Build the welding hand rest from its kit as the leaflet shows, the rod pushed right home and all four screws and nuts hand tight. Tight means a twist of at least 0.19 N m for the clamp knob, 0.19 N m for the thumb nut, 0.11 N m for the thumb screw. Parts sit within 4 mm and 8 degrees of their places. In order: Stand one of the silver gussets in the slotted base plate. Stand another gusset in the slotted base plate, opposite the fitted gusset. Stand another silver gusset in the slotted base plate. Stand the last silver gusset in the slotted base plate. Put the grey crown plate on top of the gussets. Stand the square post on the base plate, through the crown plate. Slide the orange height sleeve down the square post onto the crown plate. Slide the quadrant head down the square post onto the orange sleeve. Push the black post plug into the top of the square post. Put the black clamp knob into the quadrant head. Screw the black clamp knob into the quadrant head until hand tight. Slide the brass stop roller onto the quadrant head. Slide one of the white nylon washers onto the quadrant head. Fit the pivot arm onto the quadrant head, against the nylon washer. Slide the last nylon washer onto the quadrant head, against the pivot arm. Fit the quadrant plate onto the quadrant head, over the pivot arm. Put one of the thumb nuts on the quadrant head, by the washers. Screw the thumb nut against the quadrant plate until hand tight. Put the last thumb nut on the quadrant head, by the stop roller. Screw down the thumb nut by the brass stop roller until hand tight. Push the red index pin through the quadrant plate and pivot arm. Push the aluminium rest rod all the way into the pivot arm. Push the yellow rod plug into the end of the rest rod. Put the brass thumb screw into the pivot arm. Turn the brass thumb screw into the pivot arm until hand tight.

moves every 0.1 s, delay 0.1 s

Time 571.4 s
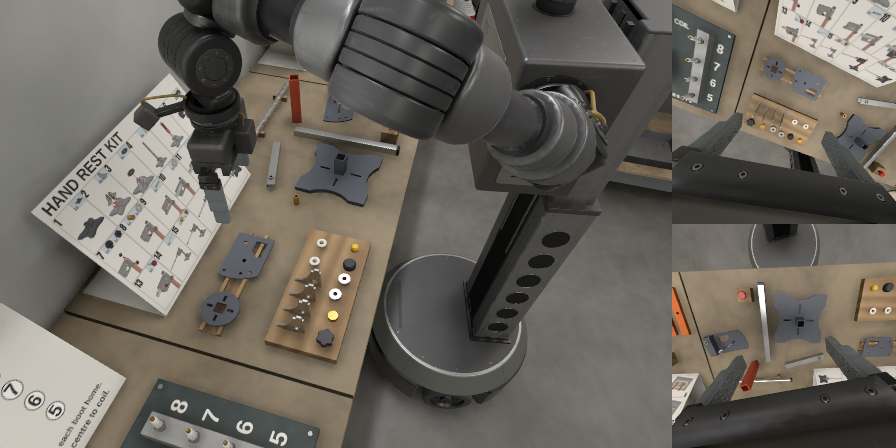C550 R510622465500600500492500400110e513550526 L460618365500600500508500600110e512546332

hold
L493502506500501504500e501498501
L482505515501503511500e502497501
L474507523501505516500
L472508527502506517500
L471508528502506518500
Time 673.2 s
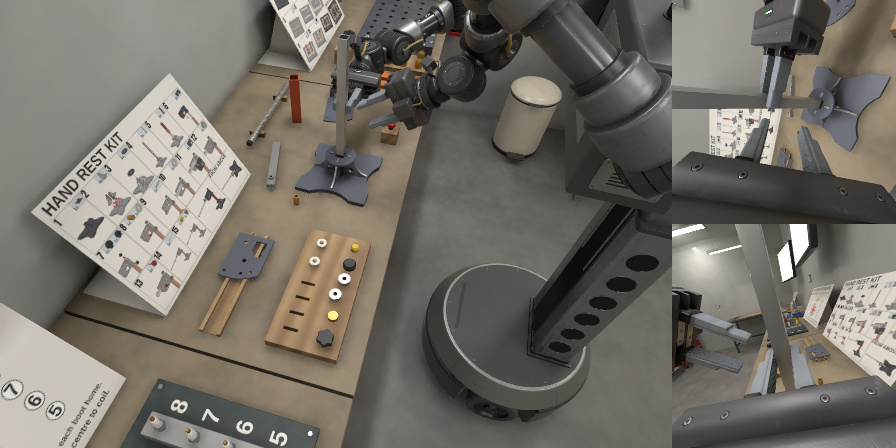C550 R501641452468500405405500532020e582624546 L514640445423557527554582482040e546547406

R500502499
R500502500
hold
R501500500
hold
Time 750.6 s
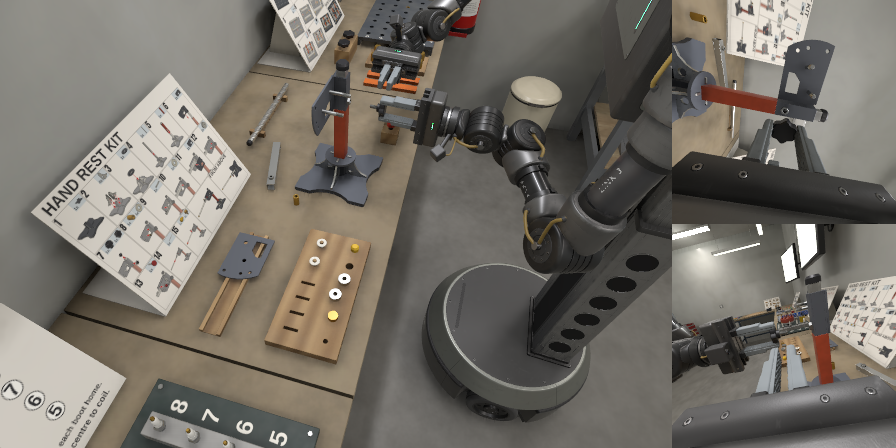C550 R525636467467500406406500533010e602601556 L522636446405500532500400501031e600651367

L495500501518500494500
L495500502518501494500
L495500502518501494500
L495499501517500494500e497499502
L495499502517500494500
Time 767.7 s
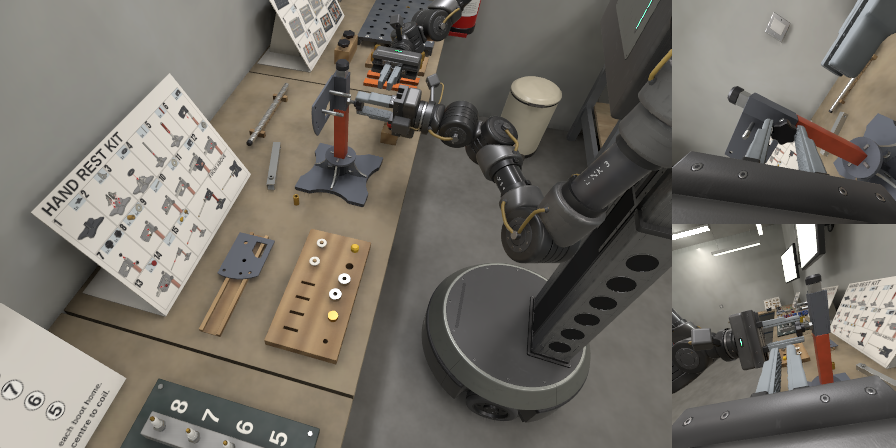C550 R526636467467500406406500533010e602601556 L510636451405500532507597521031e590649370

hold
hold
hold
L500500500491500503500
L499500500482500506500
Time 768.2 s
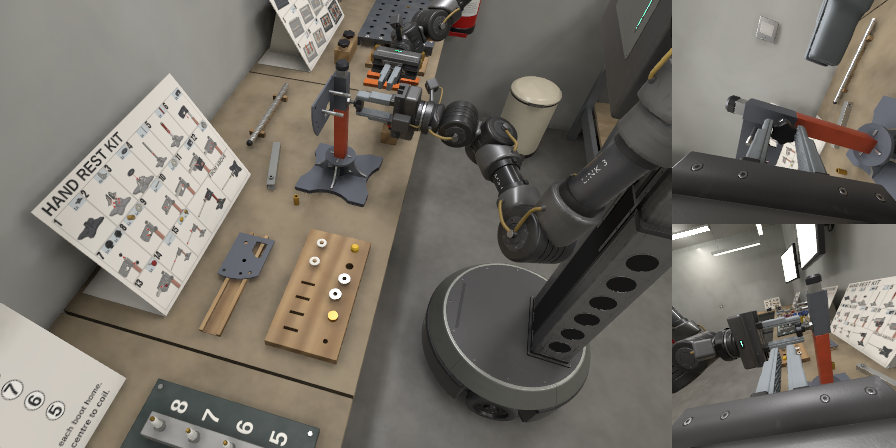C550 R526636467467500406406500533010e602601556 L510636451405500533503600508031e588648370

L499500500476500509500
L500501500476500509500
L500501500475500509500
L500501500477500508500
L499500500485500505500
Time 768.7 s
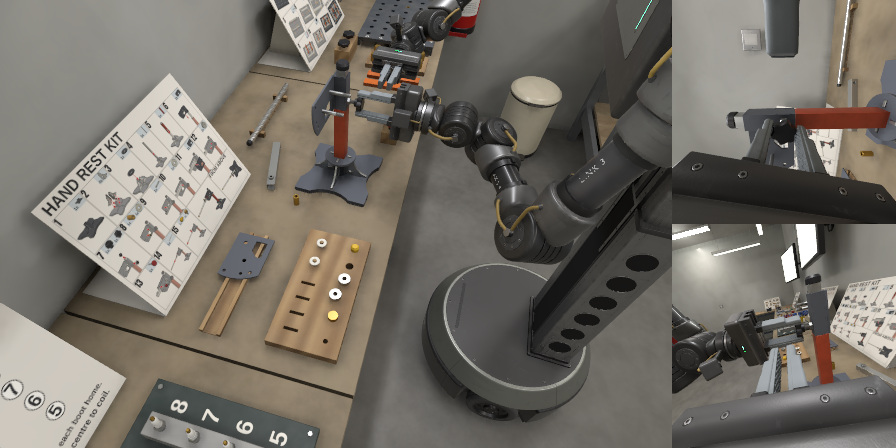C550 R525636467467500406406500533010e602601556 L510636451405500533490596473031e586648369

L499500501494500502500
hold
hold
L500500500500500500500
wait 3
L500501500491500503500e494498499
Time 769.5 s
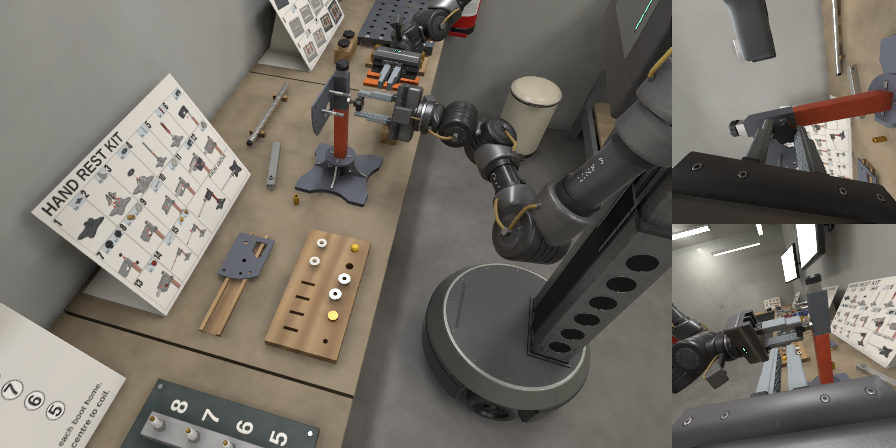C550 R525636467467500406406500533010e602601556 L510636451405500533486591460031e585648369

L499501500482500507500
L499501499476500509500
L499501500475500508500
L499501500475500508500
L499501500477500508500
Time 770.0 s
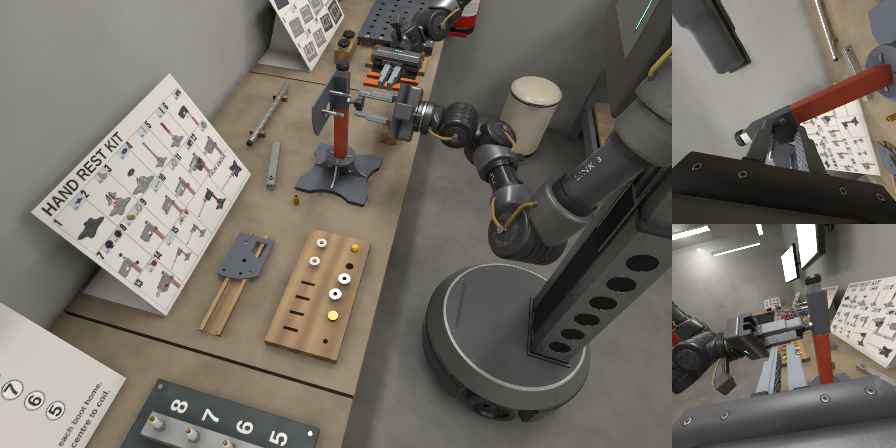C550 R526636467467500406406500533010e602601556 L510636451405500533478575437031e583647369

L499501500485500505500
L499500500493500502500
hold
hold
L499501500500500500513
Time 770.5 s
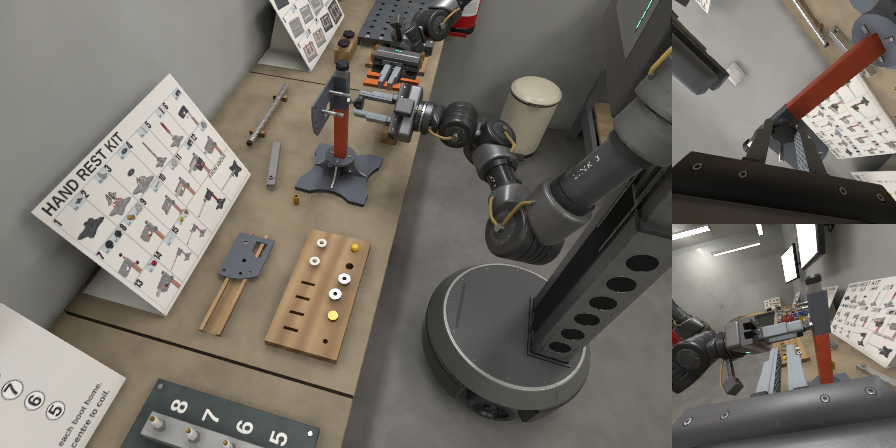C550 R526636467467500406406500533010e602601556 L510636450405500533473557423031e581646369

hold
hold
hold
hold
hold
L501499500
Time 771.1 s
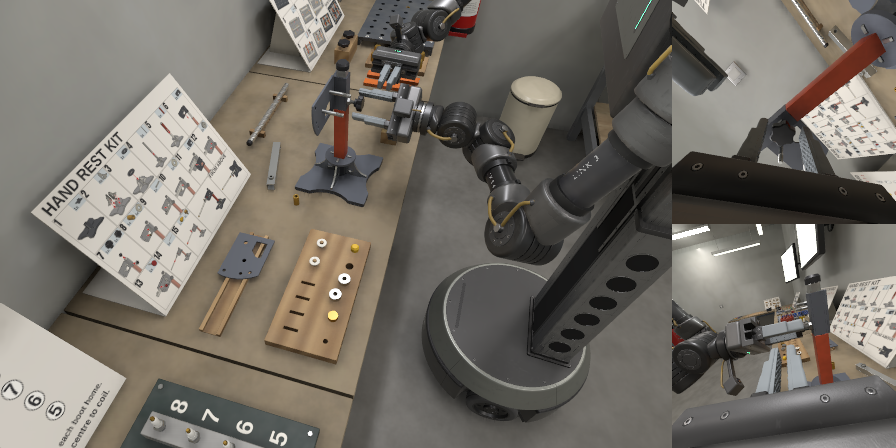C550 R525637467467500406406500533010e602601556 L509637450405500533473557422044e581646369

hold
L500500500511500496500
L500500501530500490500e505502501
L500500501545500484500
L500499500551500482500
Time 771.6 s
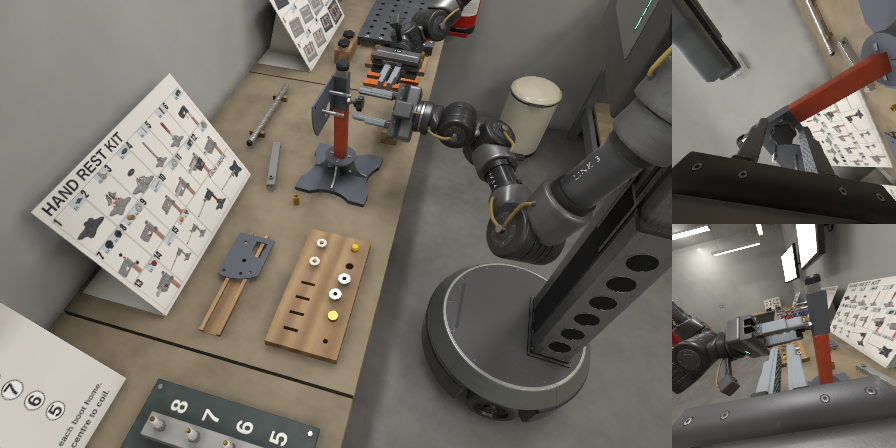C550 R525637467467500406406500533010e602601556 L509637451405500533479576439044e582647369

L500499500552500482500
L501499499553500482500e512504502
L500499499553500482500
L500500500553500481500
L500500500553500481500
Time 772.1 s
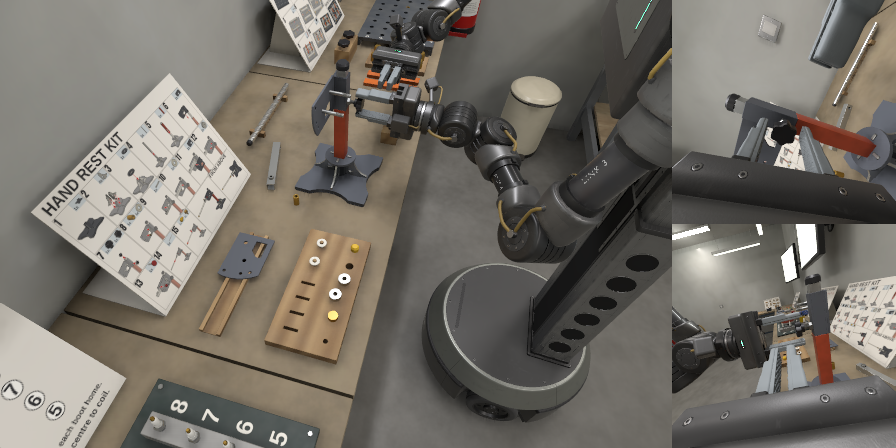C550 R525637467467500406406500533010e602601556 L509636451405500532507598521044e588649370

L500500500553500482500e513503503
L500500499552500482500
L500500499552500482500
L500500499553500481500
L500499500553500482500e513503504
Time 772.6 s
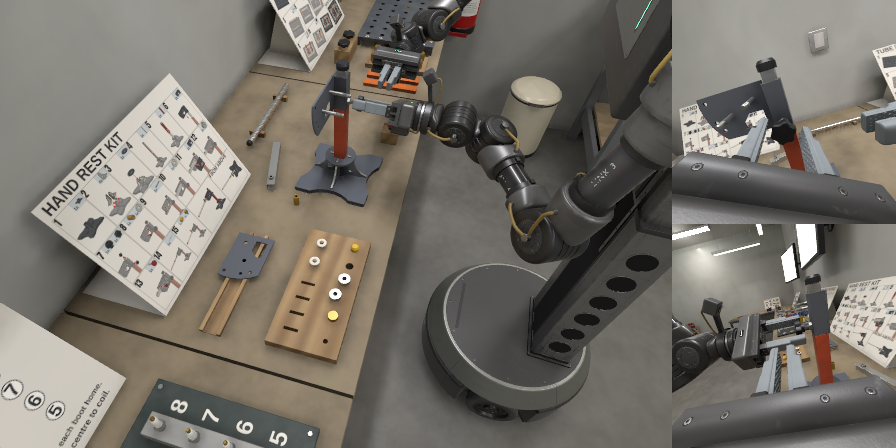C550 R525637467467500406406500533010e602601556 L509636451405500532529540587044e595650372

L501499500553500482500
L500500499552500482500
L500501499552500482500
L500500500552500482500e513501505
L500500500553500482500
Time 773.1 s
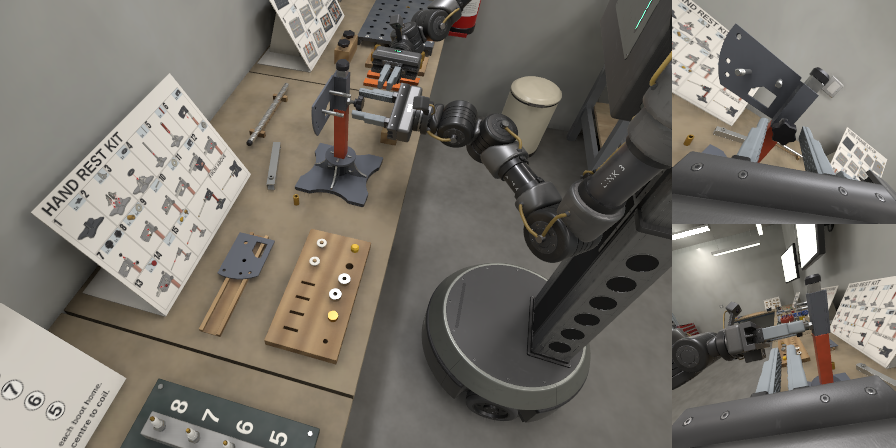C550 R525636467467500406406500533010e602601556 L509636450405500532528450582044e603652375

L500500500553500482500
L500501500552500482500
L500500500552501482500
L500500500553500482500e513501507
L500501500553500482500
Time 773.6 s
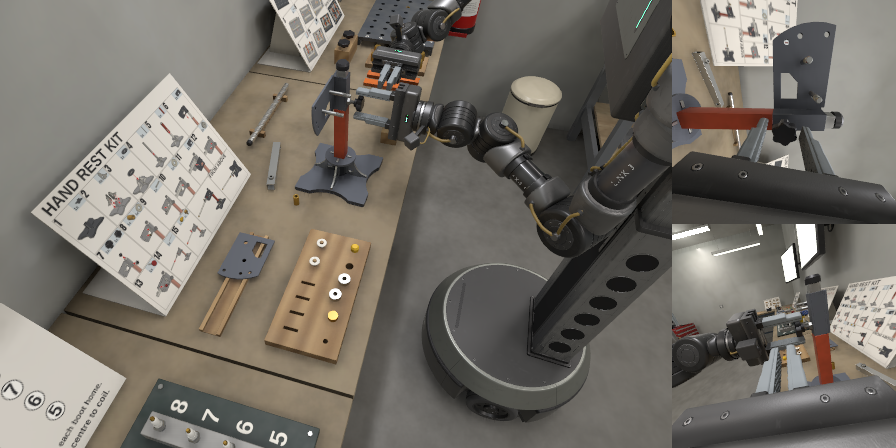C550 R525637467467500406406500533010e602601556 L509636451405500532503401510044e610652379

L500501500552500482500
L500501499552500482500
L500500500552500482500
L500499500553500482500e512498510
L500500500542500485500e504499503
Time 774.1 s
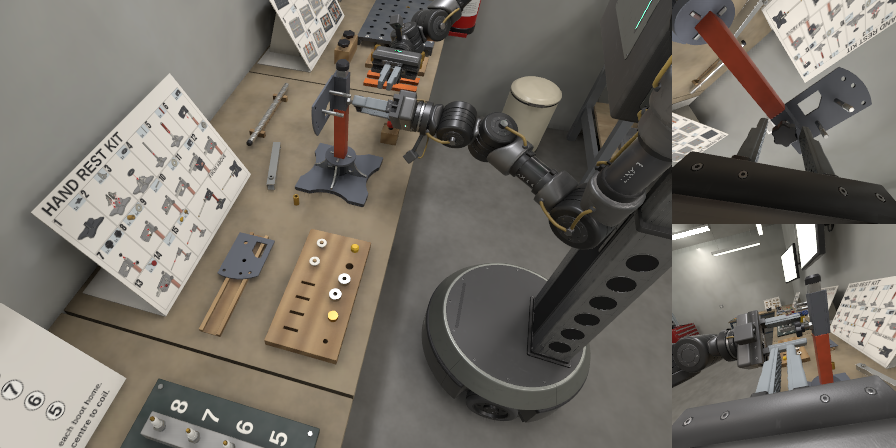C550 R525636467467500406406500533010e602601556 L509637451405500532476432431044e617651384

L500500500523500492500
hold
L500500500501500500500
hold
L500500500500500500497
hold
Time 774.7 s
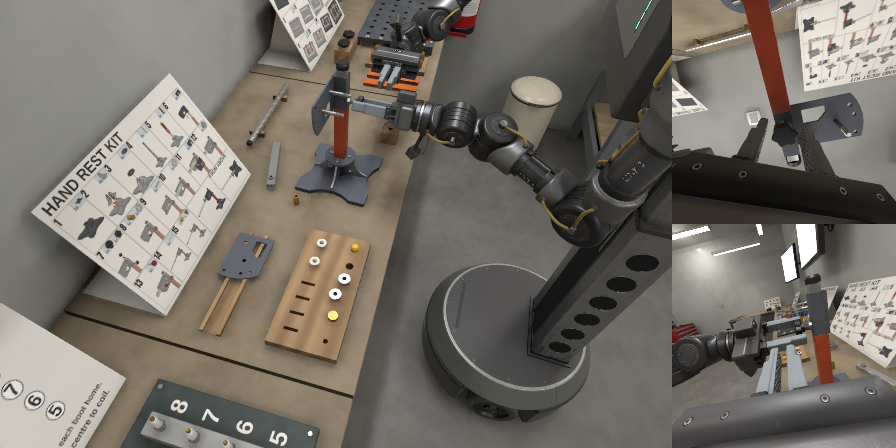C550 R525636467467500406406500533010e602601556 L509637451405500532470458414044e618651385

hold
L500499500500500500497
hold
L501499500500500500497
hold
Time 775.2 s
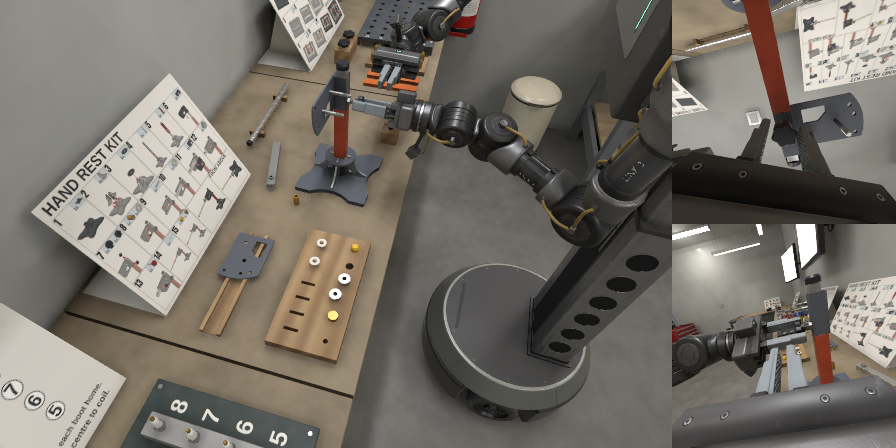C550 R525637467467500406406500533010e602601556 L509637451405500532470458414035e618651385

L500500499500500500497
hold
L500500500500500500497
hold
L500500500500500500497
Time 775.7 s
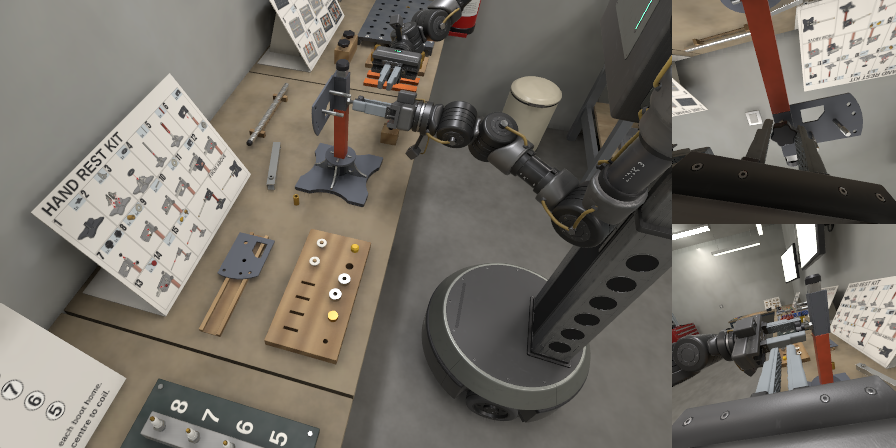C550 R525637467467500406406500533010e602601556 L509637450405500532470458414032e618651385

L500500500500500500497
L500500500500500500497
hold
L500500500500500500497
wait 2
L500500500480500507500
L500500500460500514500
L499500500448500518500e483502487
L499500500446500519500
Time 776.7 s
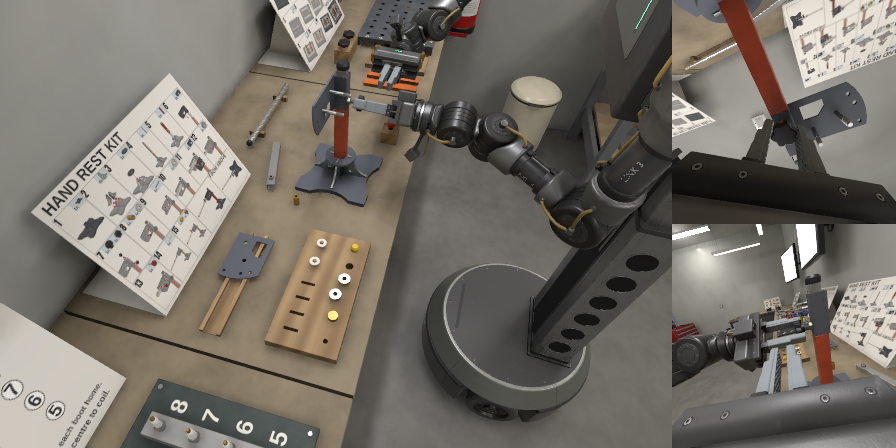C550 R525636467467500406406500533010e602601556 L509637451405500532475436427031e617651384

L499500500446500519500
L500500500449500518500
L500500500466500512500
L500501500485500505500
hold
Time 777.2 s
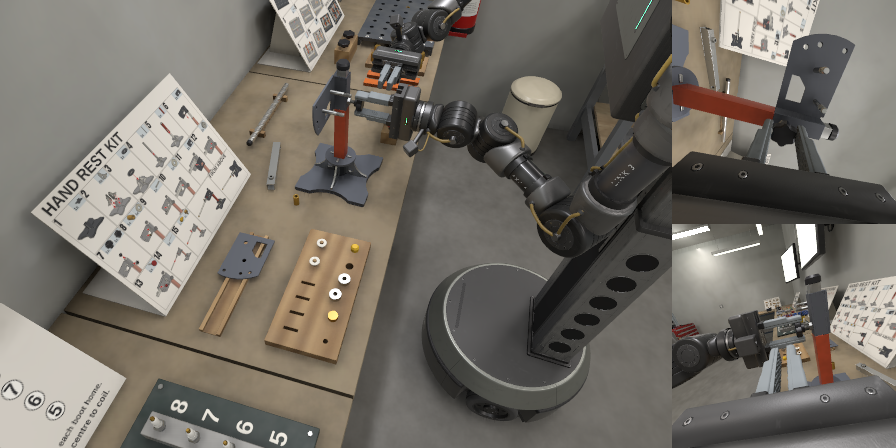C550 R525636467467500406406500533010e602601556 L509636450405500532500400499031e610652379

hold
hold
L500501500480500506500e491500494
L500501500460500513500
L499501500448500518500
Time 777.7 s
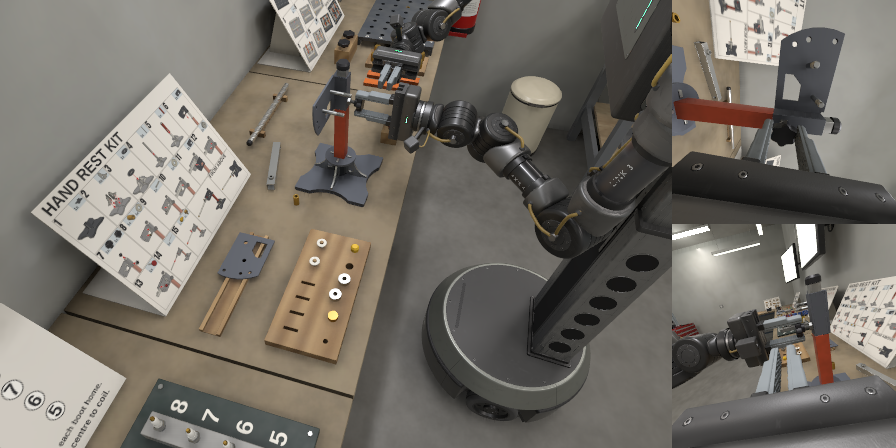C550 R526636467467500406406500533010e602601556 L509636450405500532506402517031e609652378

L499501500450500517500
L500501500466500511500
L500501500485501505500
hold
hold
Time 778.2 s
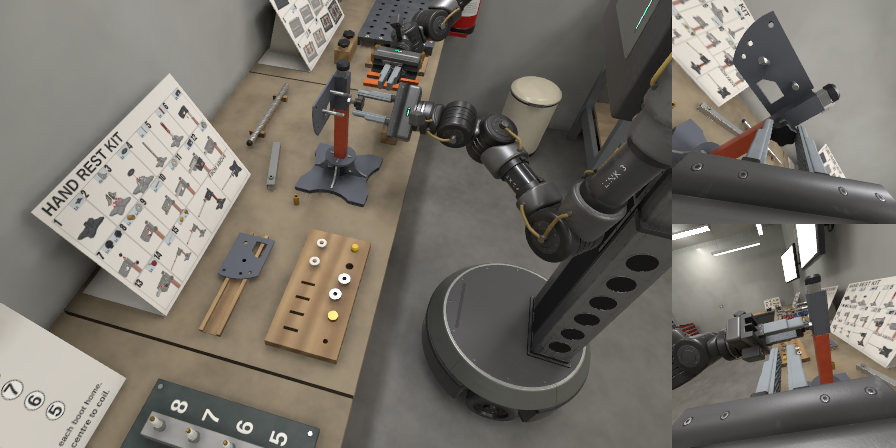C550 R526636467467500406406500533010e602601556 L509636450405499532523429567031e603652375

L500501500480500506500
L500501501460499513500e487499496
L500501501447500518500
L499501501450500517500
L499502500466500511500
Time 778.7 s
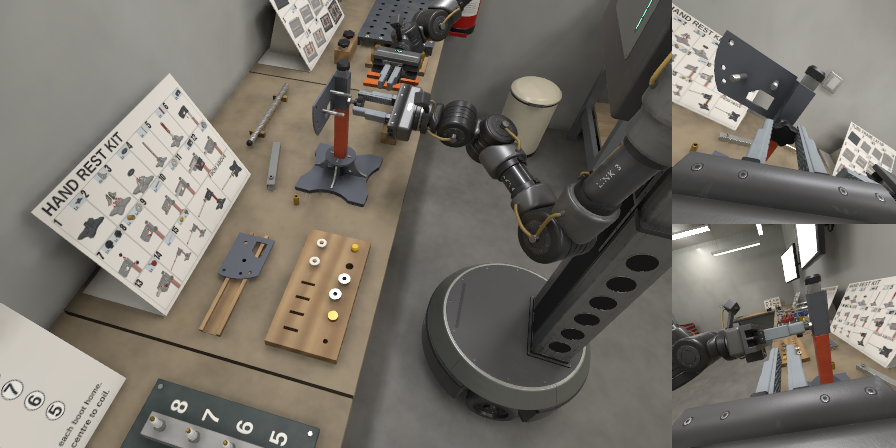C550 R526636467467500406406500533010e602601556 L509636451405500532531476592031e599651374

L500502500484500505500
hold
hold
L499501500481500506500
L499501500460500513500e487497496
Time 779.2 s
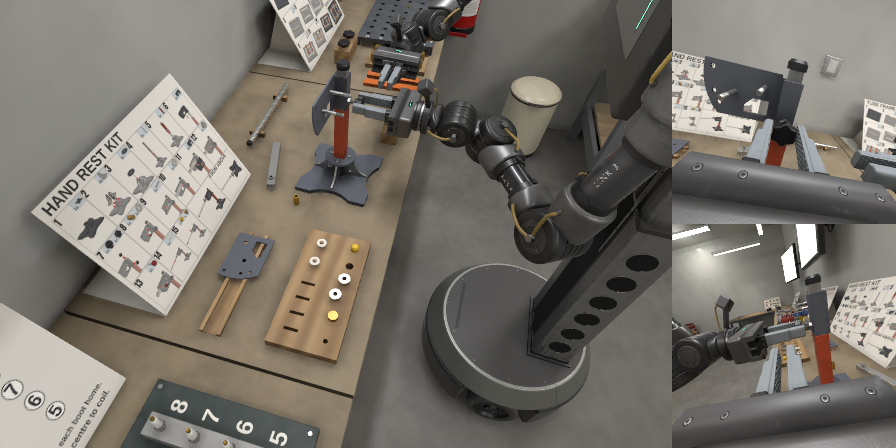C550 R526636467467500406406500533010e602601556 L509636451405499532532500595031e597651373

L499501500448500518500
L499501500450500517500
L499501500466500512500
hold
hold
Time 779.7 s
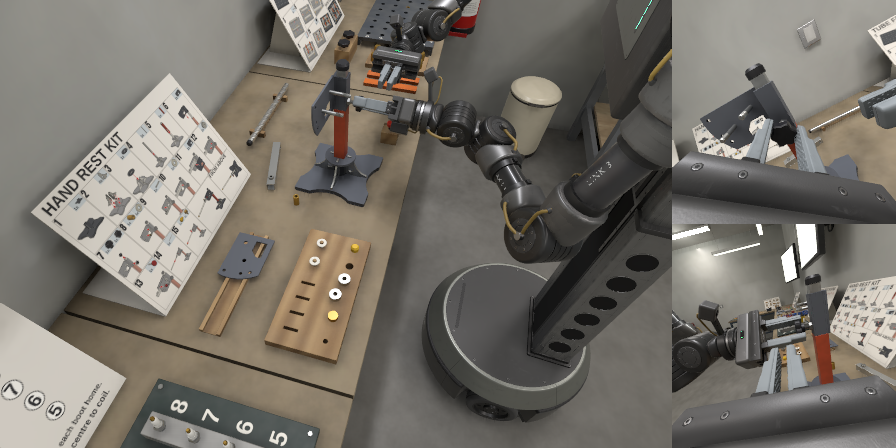C550 R526636467467500406406500533010e602601556 L509636451405499533524568570031e591650371

L500501500
hold
L500501500489500503500
L499501500470500510500e490497499
L499501500454500516500
L499501500448500518500
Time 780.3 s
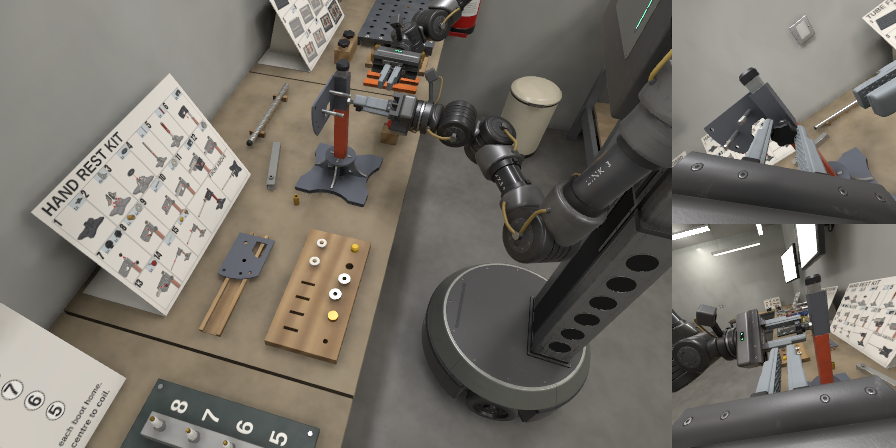C550 R526636467467500406406500533010e602601556 L509636451405500533519580557031e590649370

L499501500457499515500
L499501500476499508500e491497500
L499501500492500503500
hold
hold
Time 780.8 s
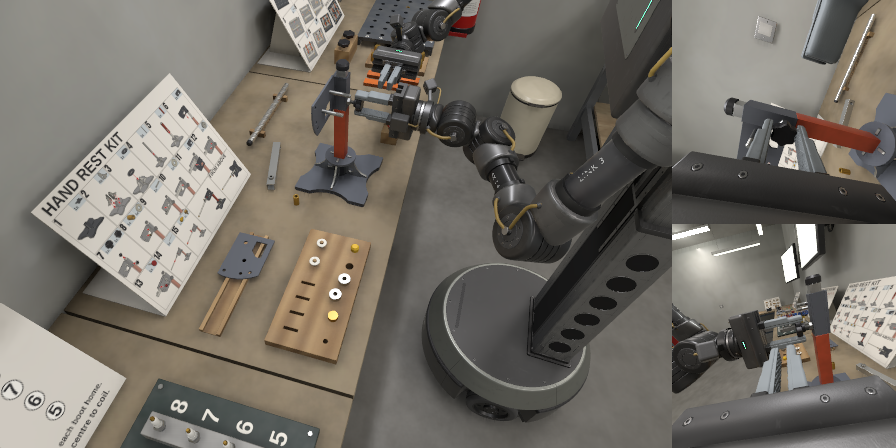C550 R526636467467500406406500533010e602601556 L509636451405500532501600505031e585648370

L499501500480500506500
L499501500460500513500
L499501500448500518500
L499501500450500518500
L499501500466500512500
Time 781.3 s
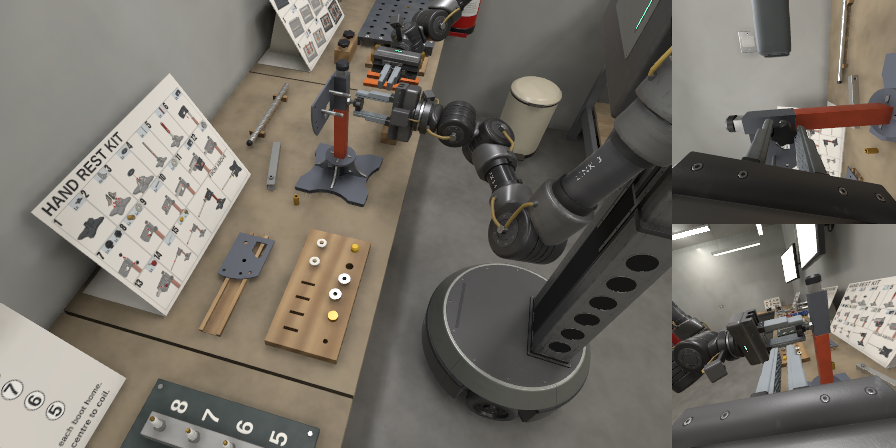C550 R526636467467500406406500533010e602601556 L509636451406500533487592464031e582647369

hold
hold
hold
L499501500487500504500e494498501
L499501500477500508500
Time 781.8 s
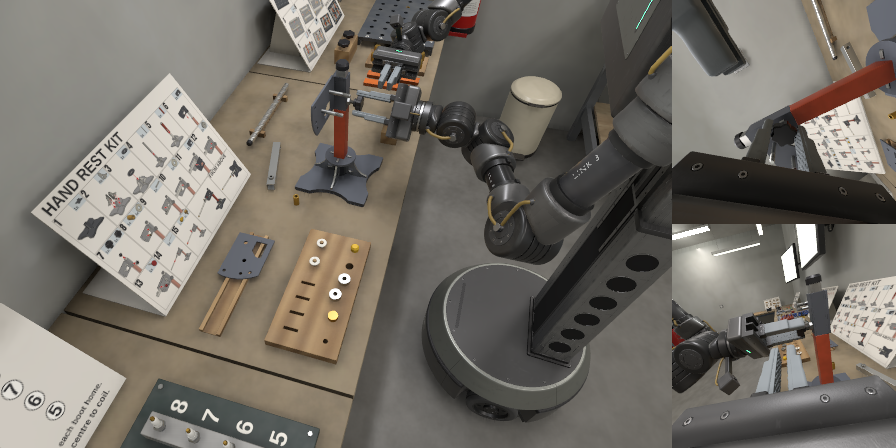C550 R526636467467500406406500533010e602601556 L509637451406500533478575438031e581646369

L499501500480500507500
hold
hold
L500501500500500500500
hold
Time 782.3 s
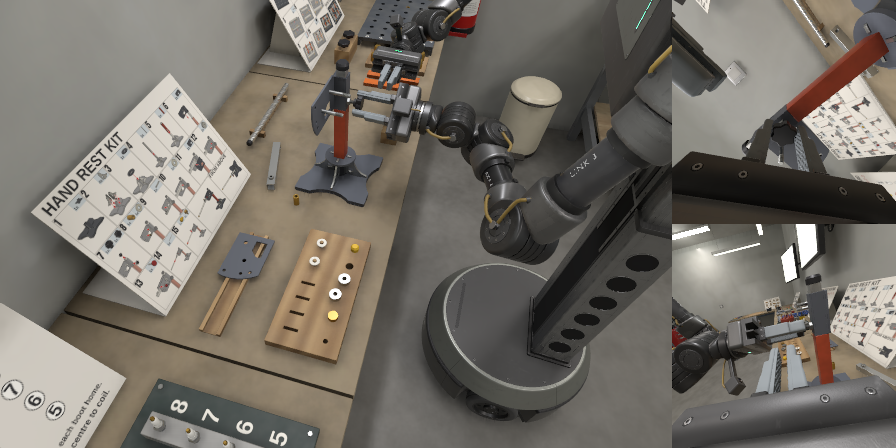C550 R526636467467500406406500533010e602601556 L509637451406500533473557423031e579645369

hold
hold
L499501500500500499513
hold
hold
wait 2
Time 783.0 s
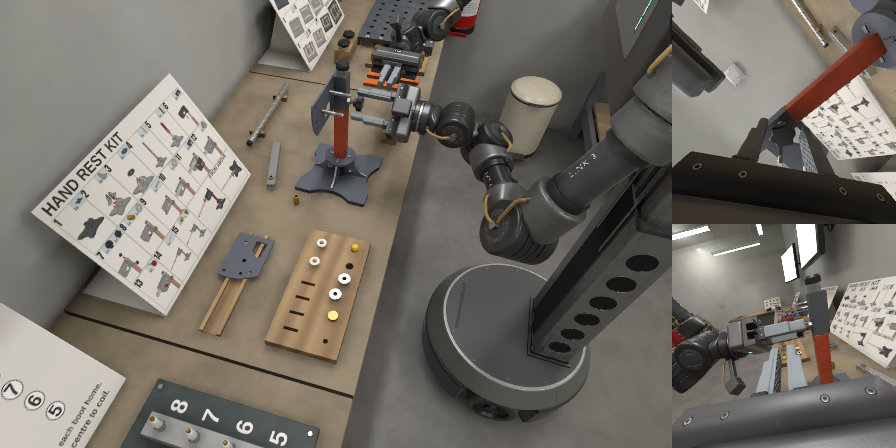C550 R525636467467500406406500533010e602601556 L508637451405500533473557422044e579645369

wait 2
L500500501520500494500
L500500501539500487500
L501500500552500482500e511504502
L501498500552500482500
L501499500553500481500
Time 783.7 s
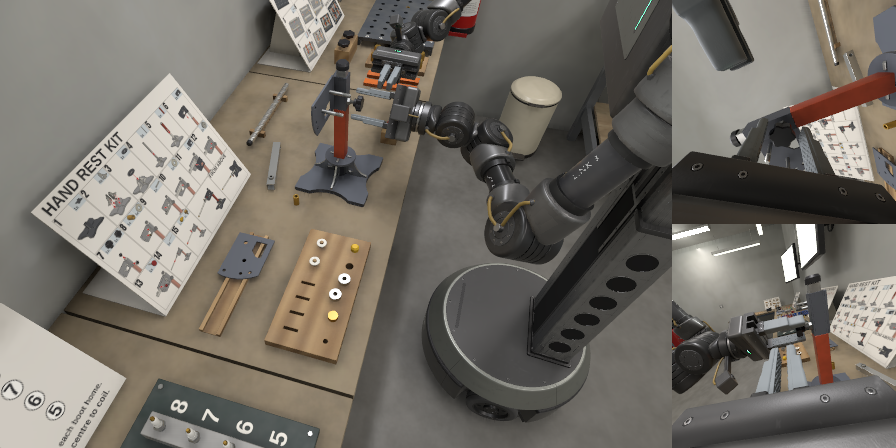C550 R525636467467500406406500533010e602601556 L508637451405500533483587453044e582646369

L500499500552500482500
L500500499553500482500e512504501
L500499499553500482500
L500499499553500481500
L501499500552500482500
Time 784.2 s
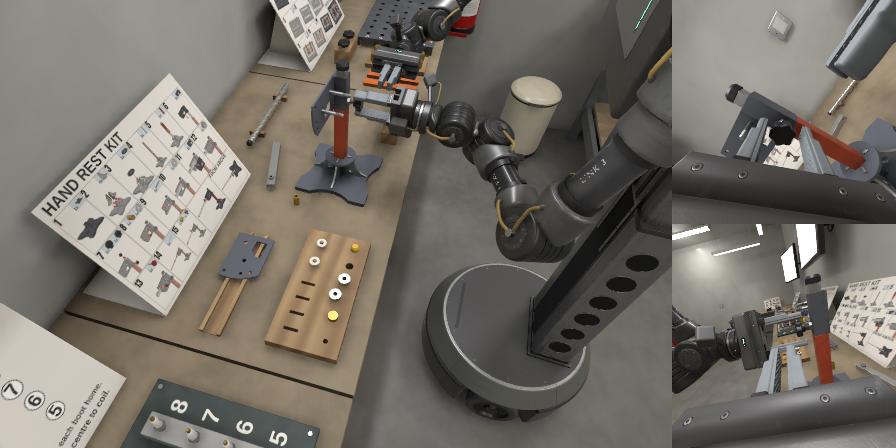C550 R525636467467500406406500533010e602601556 L508637451405500532513592538044e588648370

L501499499552500482500e513503503
L500500499552500482500
L499500499552500482500
L500501500553500482500
L501500500553500482500e514503504
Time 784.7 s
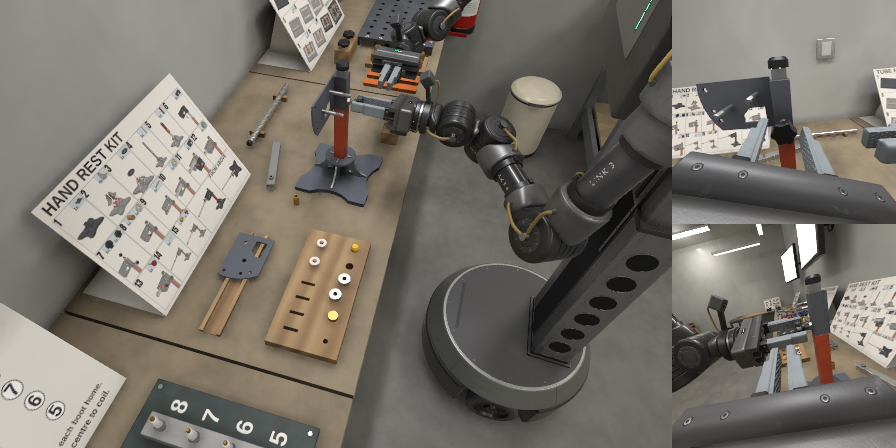C550 R525636467467500406406500533010e602601556 L508636451405500532531522592044e595650372

L501500500552501482500
L500500499552501482500
L500500499553500482500
L501500500553500482500e515502508
L501500500553500482500
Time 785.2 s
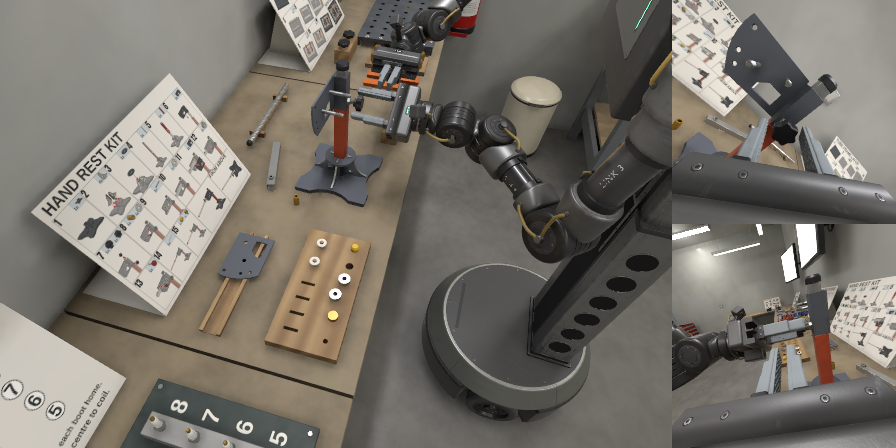C550 R525637467467500406406500533010e602601556 L508636451405500532524435572044e602652375

L500500500552500482500
L500500499553500481500
L501500499552500482500e514500507
L501500499552500482500
L500500500552500482500
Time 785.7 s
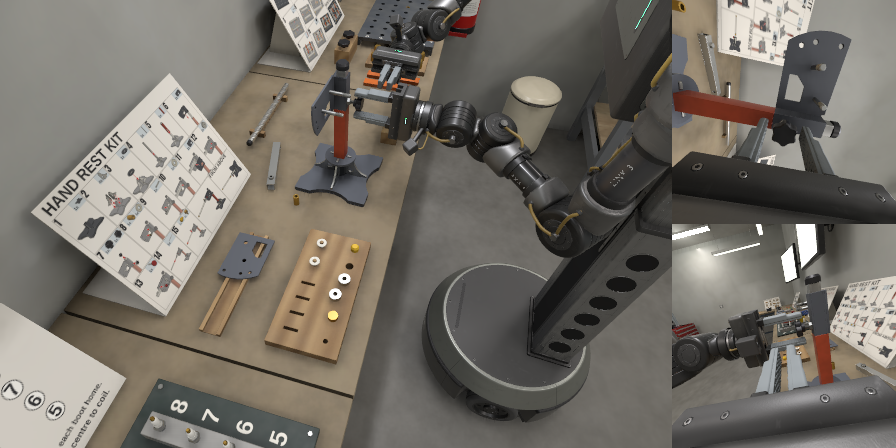C550 R525636467467500406406500533010e602601556 L509636450405500532497400493044e610652379

L500500500553500482500
L501501501553500482500
L501500500549500483500e513498509
L501500500533500489500
hold
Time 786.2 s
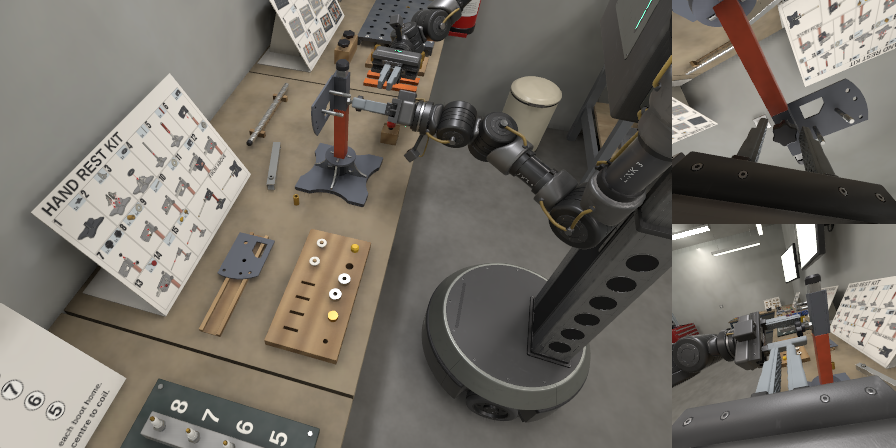C550 R525636467467500406406500533010e602601556 L509637451405500532473446420044e618651385

L500500500503500499500
hold
hold
L500500500500500500497
hold
hold
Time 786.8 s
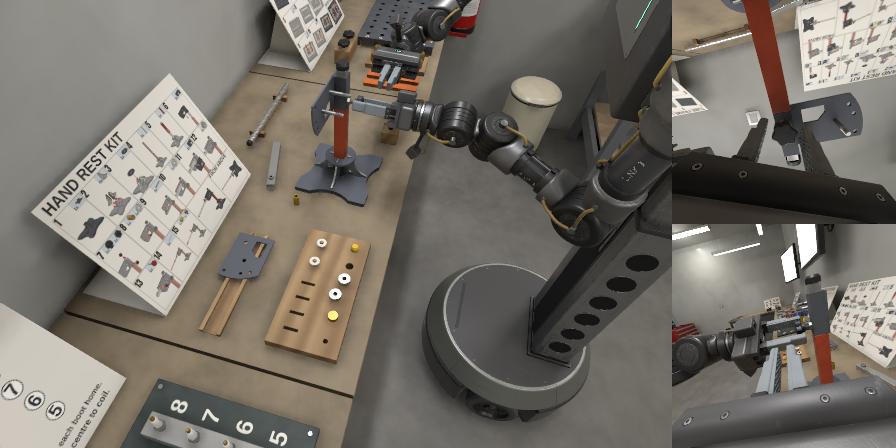C550 R525637467467500406406500533010e602601556 L509637451405500532471458414044e618651385

L500500500500500500497
hold
L500500500500500500497
hold
L500500500500500500497
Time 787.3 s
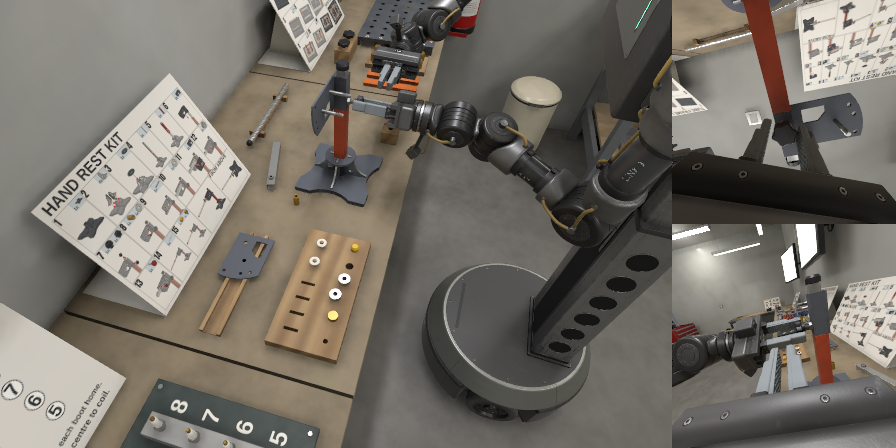C550 R525637467467500406406500533010e602601556 L509637451405500532471458414035e618651385

hold
L500500500500500500497
hold
L500500500500500500497
L500500500500500500497
L500500500500500500497
hold
L500500500500500500497
hold
L500500500496500501500
L500500499480500507500
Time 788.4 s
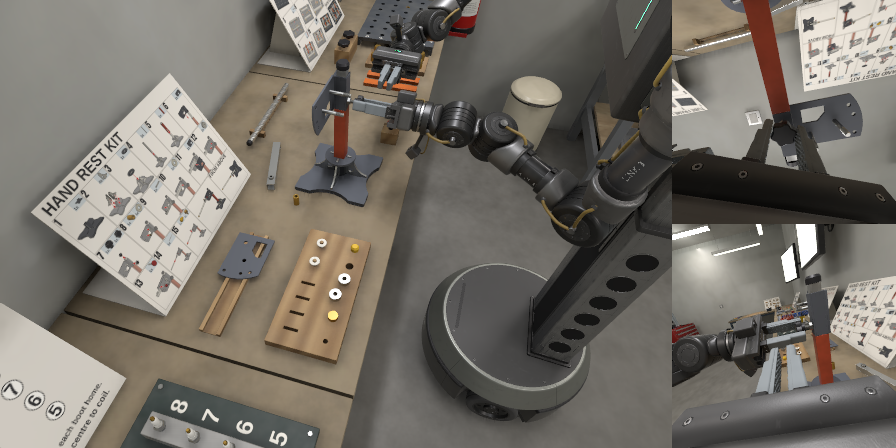C550 R525636467467500406406500533010e602601556 L509637451405500532471458414031e618651385

L500500499461500514500
L500500500449500518500
L500500500449500517500e484502488
L500500500466500512500
L500500500485500505500
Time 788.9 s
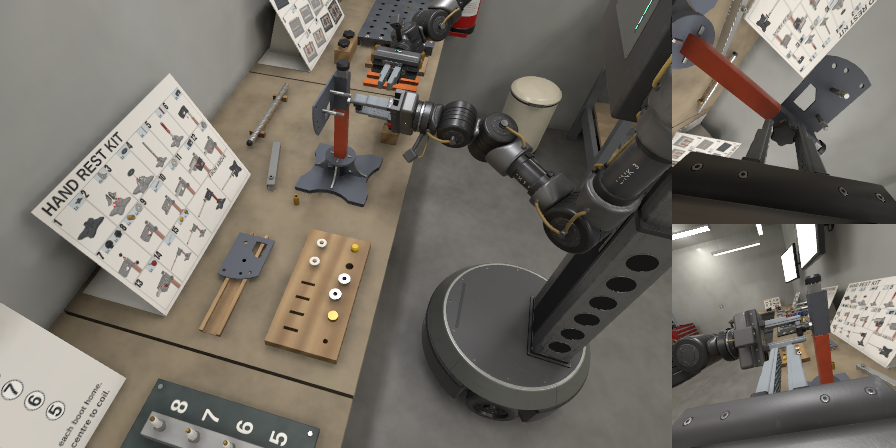C550 R525636467467500406406500533010e602601556 L509636450405500532486409460031e614652382

hold
hold
hold
L500500501480501507500
L500500501460500514500
L499500500448500518500
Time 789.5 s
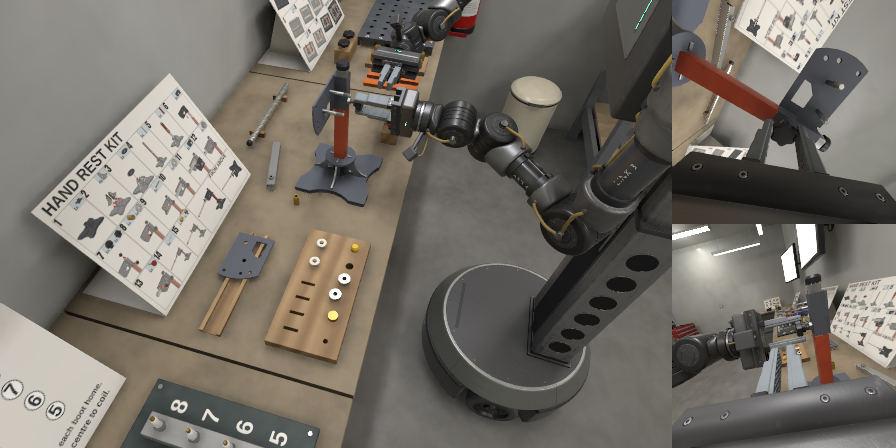C550 R525636467467500406406500533010e602601556 L509636450405500532491404473031e612652380

L499501500450500517500e483500490
L500501500466501511500
L500501500485500505500
L500501501497500501500
hold
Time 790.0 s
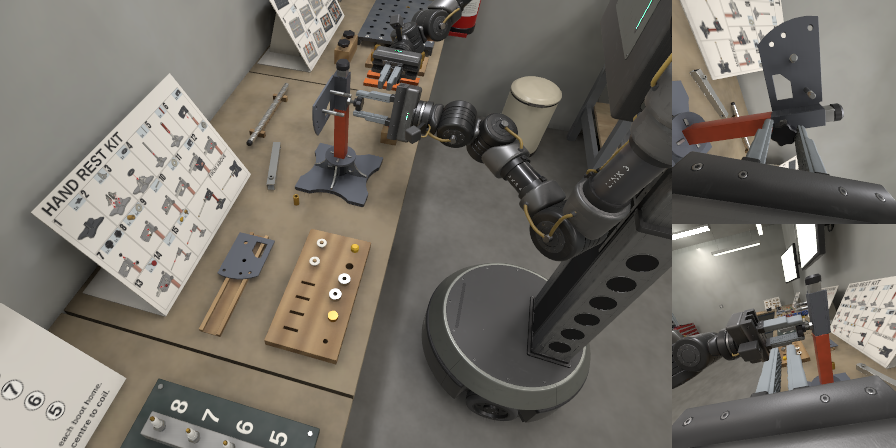C550 R525636467467500406406500533010e602601556 L509636450405500532513408537031e606652377

hold
L500501500480500507500
L500501501460500514500
L499501501448500518500
L499501501449500517500e482498491
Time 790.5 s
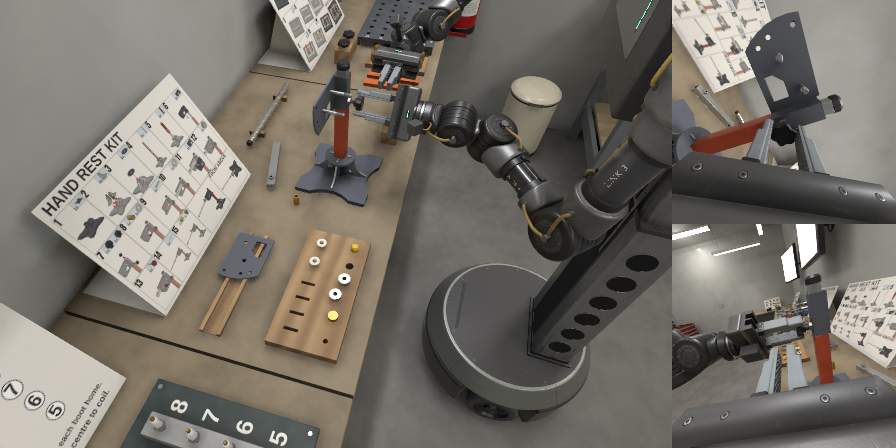C550 R526636467467500406406500533010e602601556 L509636451405499532520421558031e604652376

L499501501465500511500
hold
L500502500
hold
hold
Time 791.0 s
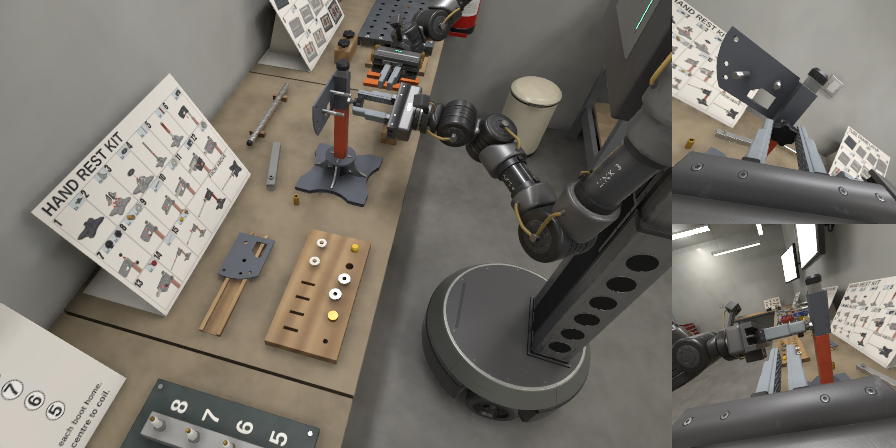C550 R526636467467500406406500533010e602601556 L509636451405499532529461587031e599651374

L499501500480501506500
L499501500460501513500
L499501500447500518500
L500501500449500518500
L500501500466500511500e489497496
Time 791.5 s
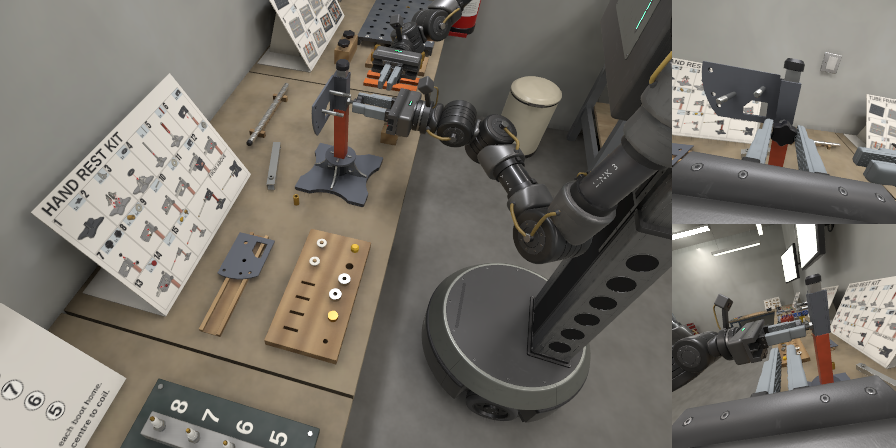C550 R526636467467500406406500533010e602601556 L509636451405499532532514594031e596651373

L499501500485500505500
hold
hold
L500501500480500506500
L500501500460500513500
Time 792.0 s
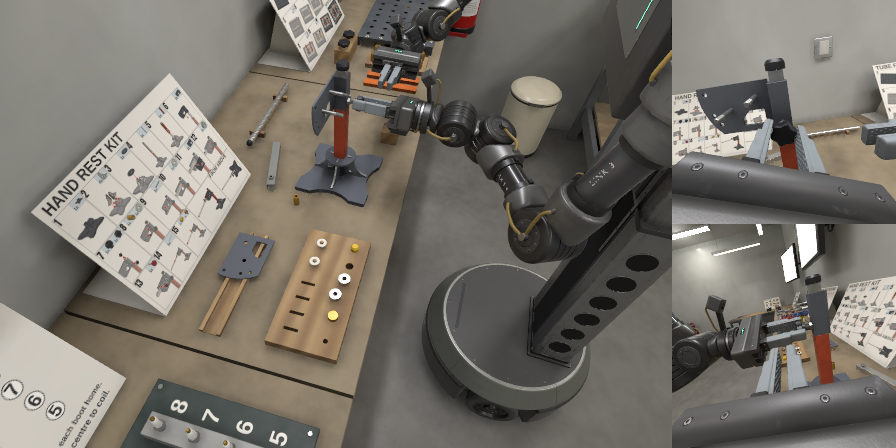C550 R526636467467500406406500533010e602601556 L509636451405499532530537588031e593650371

L499501500447500518500
L499501500449500518500e485496497
L499501500466500512500
L499501500485500505500
hold
